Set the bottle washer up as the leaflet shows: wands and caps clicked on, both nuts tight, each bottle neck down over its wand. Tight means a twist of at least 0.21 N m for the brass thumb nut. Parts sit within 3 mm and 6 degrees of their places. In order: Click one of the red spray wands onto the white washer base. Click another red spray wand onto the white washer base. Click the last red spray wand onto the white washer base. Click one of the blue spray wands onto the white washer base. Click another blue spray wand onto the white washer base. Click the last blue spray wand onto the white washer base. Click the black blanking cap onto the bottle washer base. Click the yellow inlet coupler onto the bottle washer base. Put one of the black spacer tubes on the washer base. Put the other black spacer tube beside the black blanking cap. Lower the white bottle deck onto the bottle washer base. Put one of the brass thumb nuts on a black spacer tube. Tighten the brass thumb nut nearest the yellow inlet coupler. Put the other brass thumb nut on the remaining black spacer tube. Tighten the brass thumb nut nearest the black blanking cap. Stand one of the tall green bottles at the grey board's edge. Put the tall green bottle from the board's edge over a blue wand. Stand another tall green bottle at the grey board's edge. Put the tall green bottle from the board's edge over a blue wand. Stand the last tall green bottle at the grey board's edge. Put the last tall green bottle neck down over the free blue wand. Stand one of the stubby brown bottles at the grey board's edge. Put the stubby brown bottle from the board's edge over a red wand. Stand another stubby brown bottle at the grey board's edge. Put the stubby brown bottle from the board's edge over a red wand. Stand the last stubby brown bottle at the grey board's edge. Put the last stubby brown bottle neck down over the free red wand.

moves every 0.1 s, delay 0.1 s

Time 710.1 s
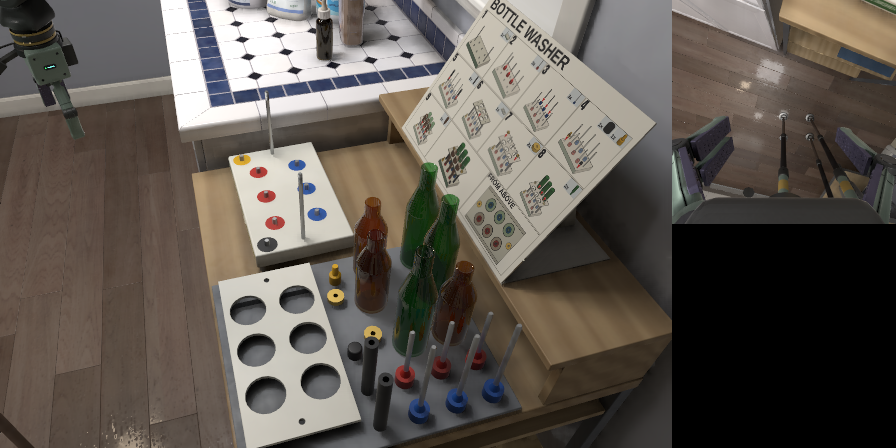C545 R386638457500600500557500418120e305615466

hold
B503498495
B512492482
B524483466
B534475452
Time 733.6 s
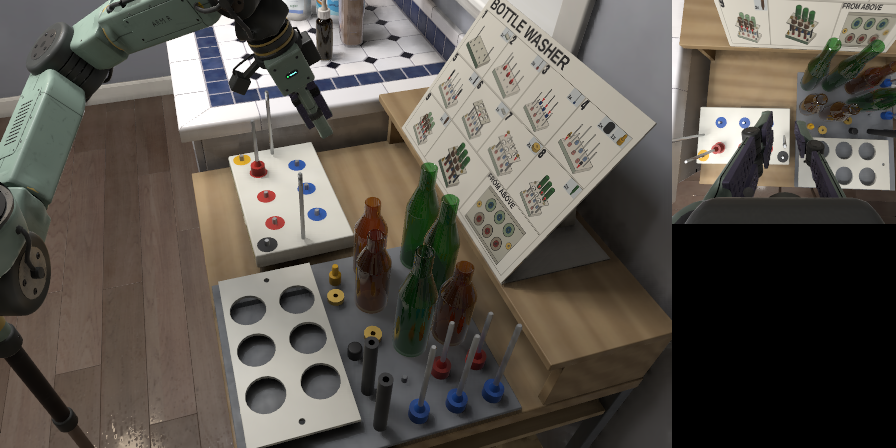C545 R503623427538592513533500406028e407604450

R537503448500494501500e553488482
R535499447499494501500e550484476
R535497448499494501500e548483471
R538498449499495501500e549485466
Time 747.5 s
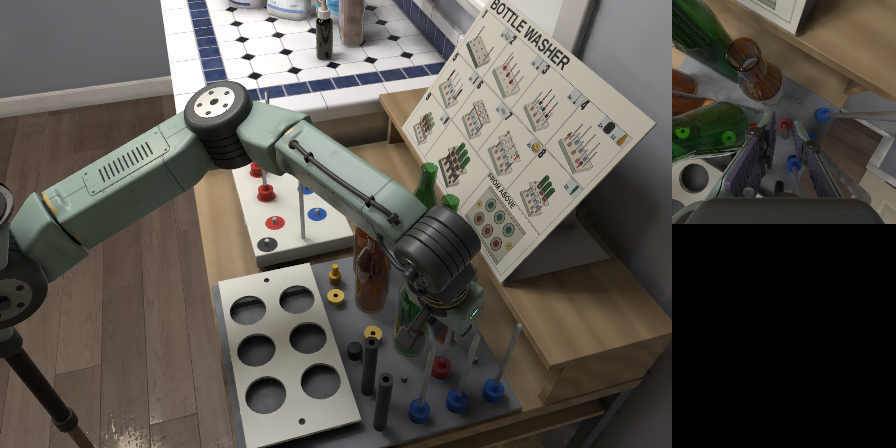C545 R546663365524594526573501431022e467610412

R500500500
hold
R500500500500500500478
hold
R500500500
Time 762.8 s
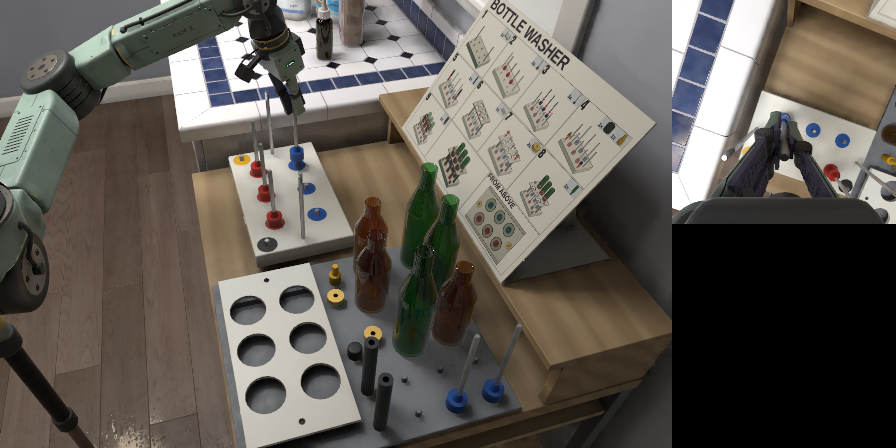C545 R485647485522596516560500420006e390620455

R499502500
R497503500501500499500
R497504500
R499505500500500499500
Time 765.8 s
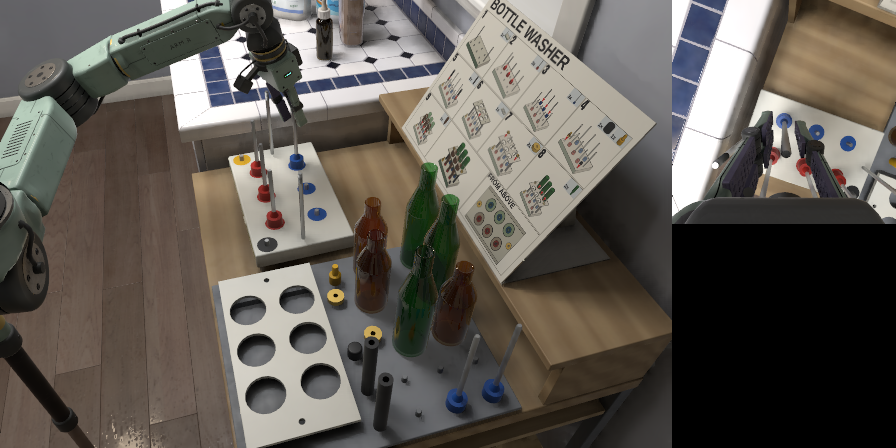C545 R485652485523596517560500420028e387624455

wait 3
R499492499
R498480499
R499464499
R502450499e513470495
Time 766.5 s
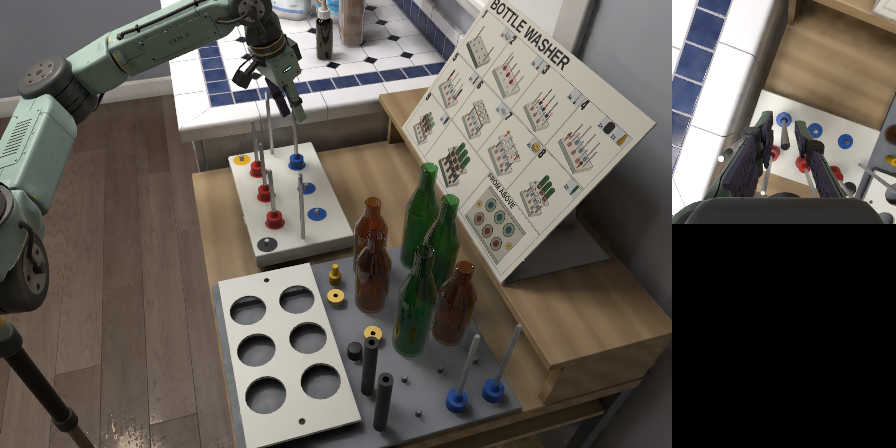C545 R484646484523596517560500420028e389620455

R503440496e515463492
R503436491499500499500e517463490
R505438483499501499500e518467489
R510443473499501498500e518468488
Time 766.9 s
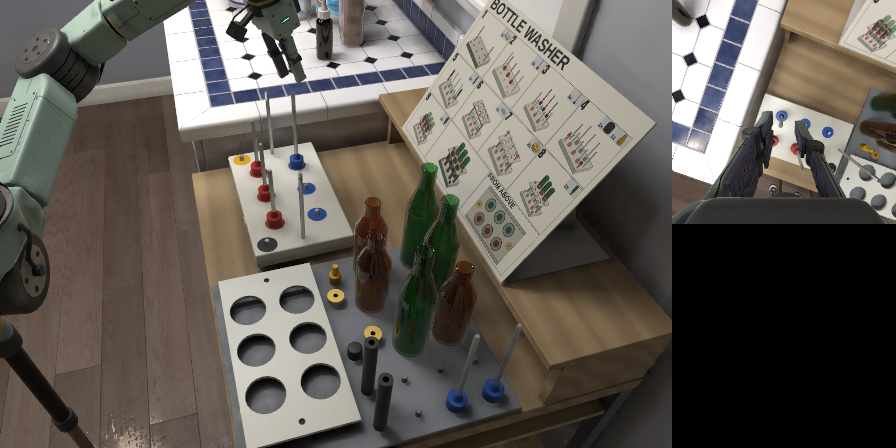C545 R485619482524596516559498420028e396604451

R517457462499501497500e515476489
R522472451498501496500e514485492
R524493446498502495500e510498498
R523510444498502495500e507507502
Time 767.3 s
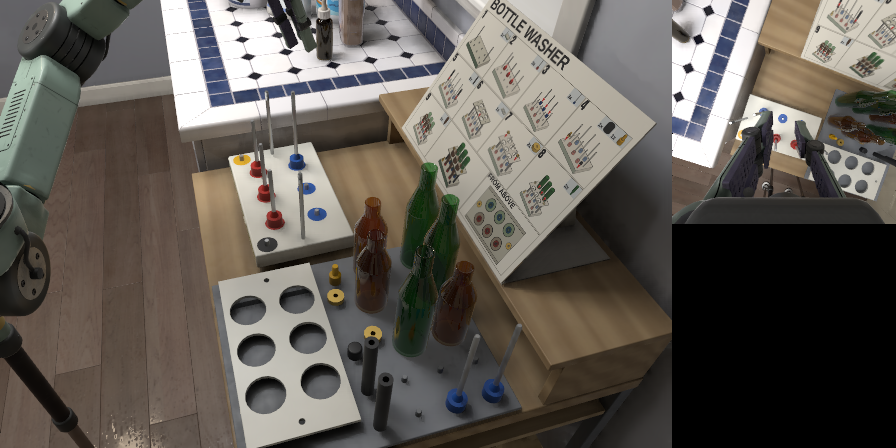C545 R493603463530595513558493418028e402597447

R522521444497502495500e507511504
R522527442497502496500e509512504
R522530444497501496500e513513504
R524534444497501496500e519513502
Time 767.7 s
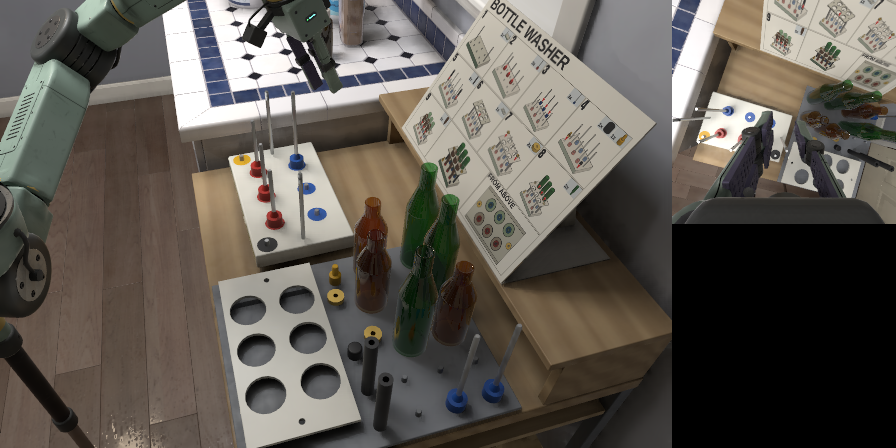C545 R504612438536593510555488417028e406602449

R524533444498502497500e523511499
R523529445e526506496
R523522444e532499491
R523515442499500501500e538492484
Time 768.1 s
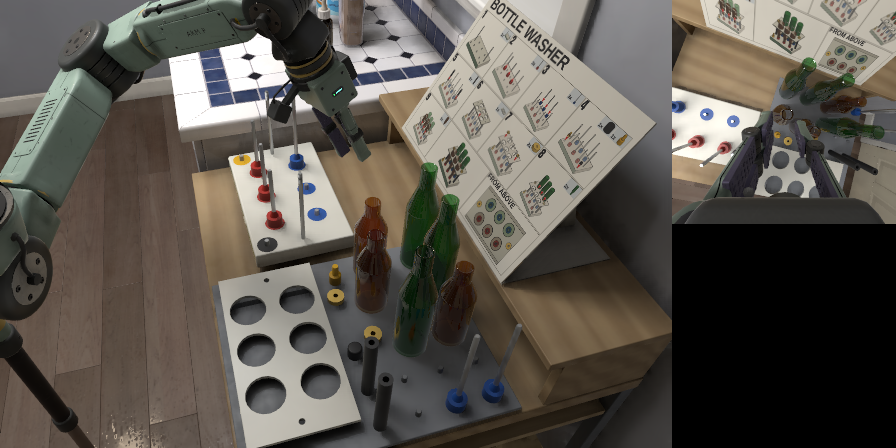C545 R514626413539592508553484417028e419604447

R524506440500499503500e545485475
R526497440502499505500e551478464
R527493439503498506500e559488458
R526495441503498505500e557497455
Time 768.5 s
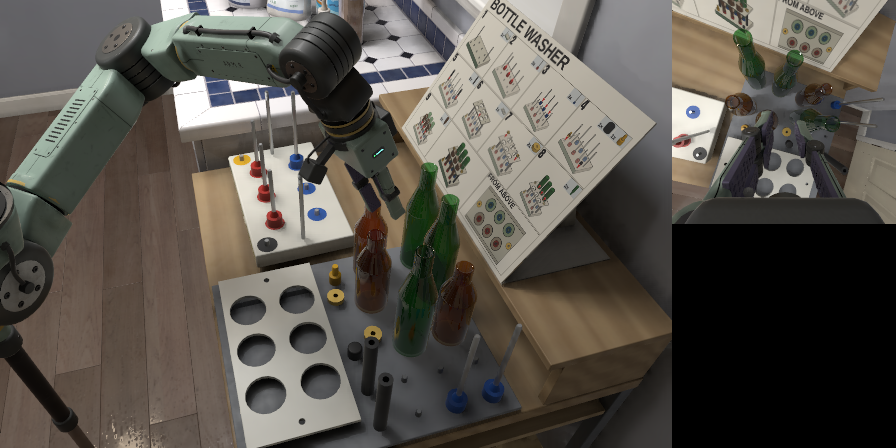C545 R526627387533594510556489418028e442597432

R527503443502499505500e549497452
R528509442502499504500e544497449
R528517445502498504500e539502450
R526524453501498503500e532508455
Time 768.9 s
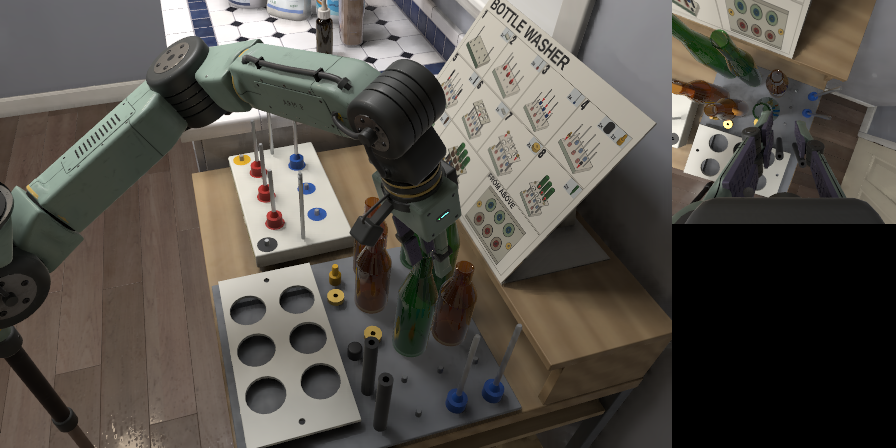C545 R540630358524596515559498419028e463597410

R521528467501499502500e523513468
R515531483500500501500e514515485
R511531497
R508529504
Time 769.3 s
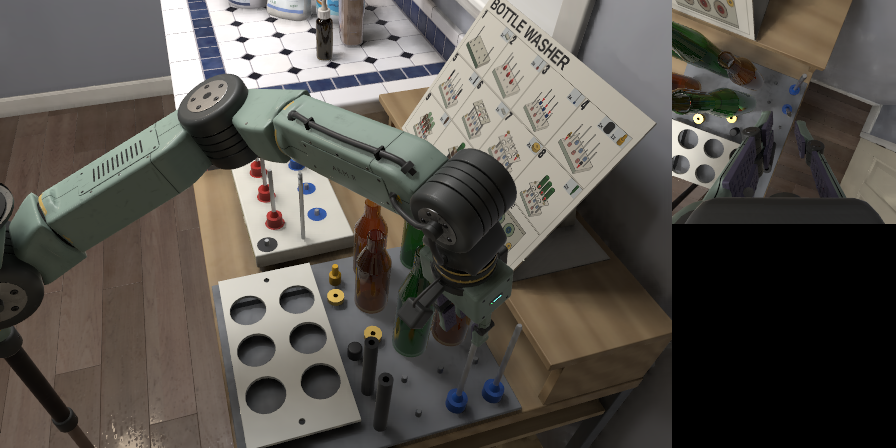C545 R547642349521597516560501420028e470603401

R508528505
R507528504500500500500
R507526504e502511504
R505523505e501508504
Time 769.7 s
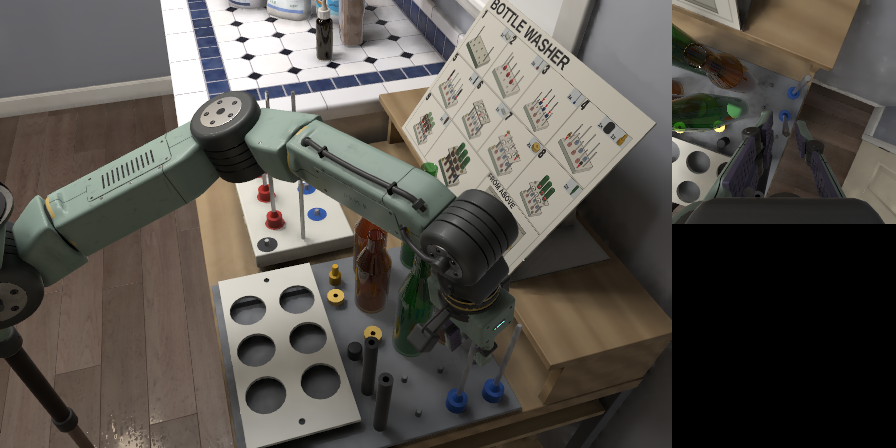C545 R550654351521597516560500420028e472609402

R503515504
hold
R501501500
hold
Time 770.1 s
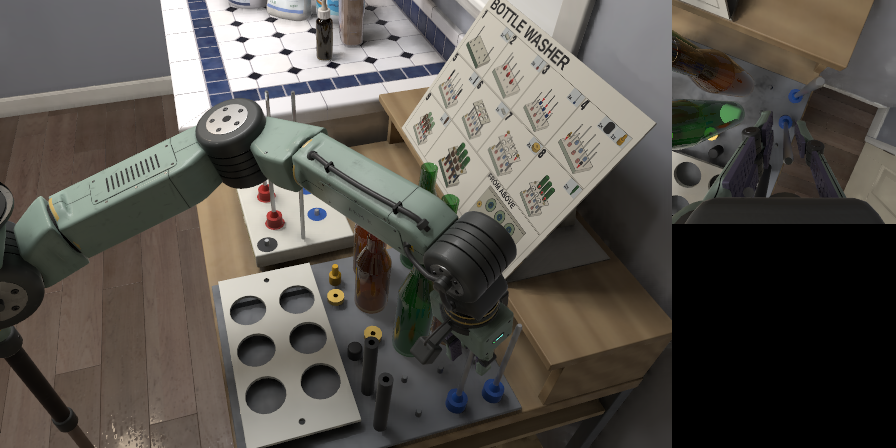C545 R551659352521596516560500420028e472611403

R500500500500500500472
R500499499
R500499497
R499499496
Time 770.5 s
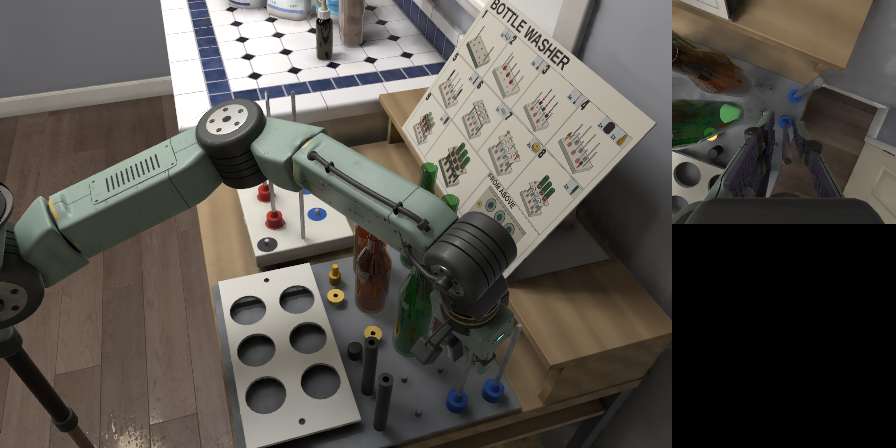C545 R551659352521596516560500420017e472611403

hold
hold
R500499500
R500494500
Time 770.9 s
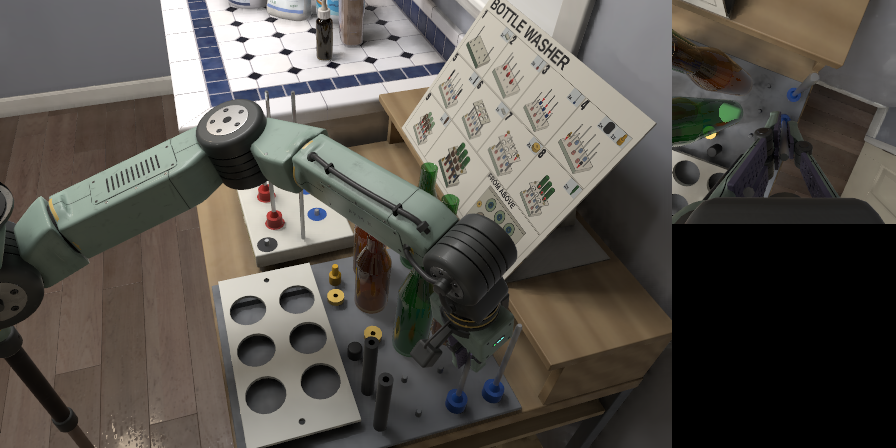C545 R551659351521596516560500420007e472611403

R500487500
R499479500
R497471501
R488461507498500500500e490480507
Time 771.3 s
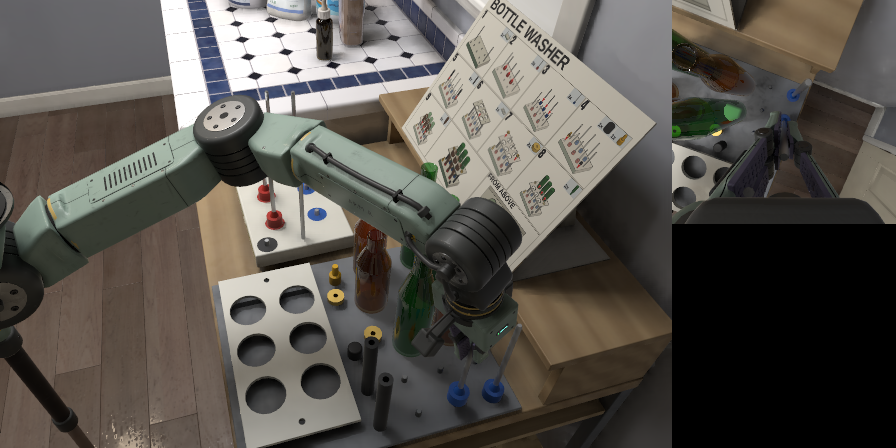C545 R551650351521596516560500420006e472607402

R476453516496501501500e481477520
R465454524495501502500e475480530
R458458531494501503500e469485537
R454464536494501503500e465489541
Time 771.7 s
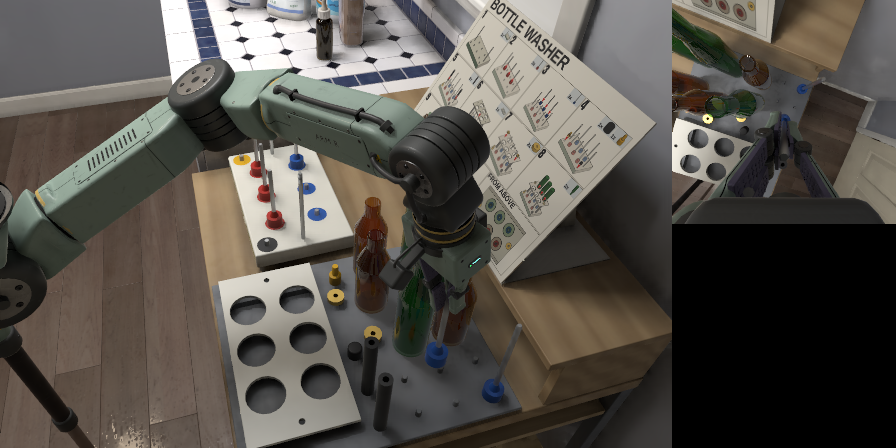C545 R536630361520598508559495419006e460598414

R454469539494501503500e463494540
R457475544495501503500e462498538
R462482549497501503500e462502535
R468489558e461505533
